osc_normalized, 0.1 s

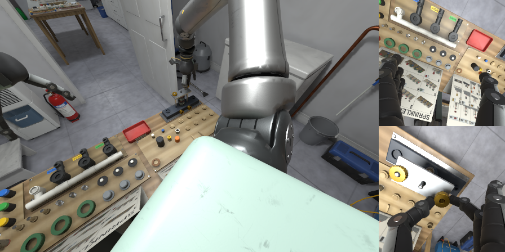R 464 -614 155, 1 0 -100, 26 -97 0, 21, tips 0 -20 144, 23 84 143, 0 18 146, -23 78 145. L 556 -68 363, 0 0 -100, 0 -100 0, 126, tips 0 76 145, 23 -74 147, 0 -74 147, -23 -74 147. Camera 96 -67 622, 33 -52 -79, -84 -54 0

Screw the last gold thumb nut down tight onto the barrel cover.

[0.004, -0.001, -0.008, 0.000, 0.000, 0.000, 0.90, 0.000, 0.000, 0.000, 0.000, 0.000, 0.000, 0.000, 0.000, 0.000, 0.000, 0.000, 0.000, 0.000, 0.000, 0.000, 0.000, 0.000, 0.000, -1.00, 0.000, 0.000, 0.000, 0.000, 0.000, 0.000, 0.000, 0.000, 0.000, 0.000, 0.000, 0.000]
